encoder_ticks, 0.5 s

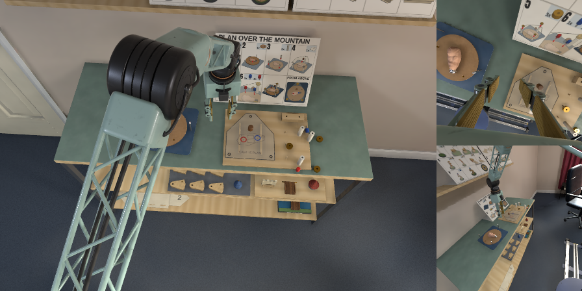R joints 17 55 80 1 46 -28, 910 -270 949, -1 1 -100, 18 -98 -1, 62. Torso joints 224. Base. Camera 219 -289 2021, 46 2 -89, 6 -100 1
2244,2675,2956,2056,2567,1728,62,224,0,0,2048

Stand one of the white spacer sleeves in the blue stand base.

2320,2711,2870,2049,2615,1637,62,224,0,0,2048
